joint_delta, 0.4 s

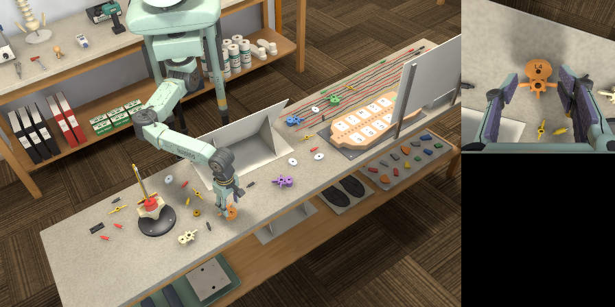R joints 25 96 -91 82 -84 90 12, 793 160 831, 0 0 -100, 71 -71 0, 60. Torso joints 617. Base. Camera 1714 262 2039, -70 -5 -71, 4 99 -11

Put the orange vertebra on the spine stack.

R500479480503482478507500
